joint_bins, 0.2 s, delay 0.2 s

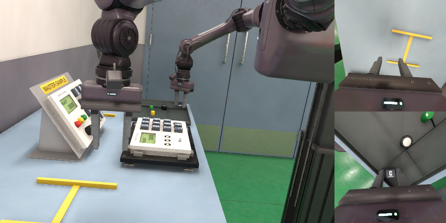R joints 92 78 -122 89 -60 1 -144, 401 -488 28, 0 0 -100, 91 -41 0, 35. L joints 114 69 -125 102 -76 5 -133, 445 382 150, 0 0 -100, 97 26 0, 46. Torso joints 783. Base. Camera 263 893 378, 14 -95 -27, -98 -17 9

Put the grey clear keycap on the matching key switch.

128 128 128 128 128 128 128 0 128 128 128 128 128 128 128 107 128 128 128 128
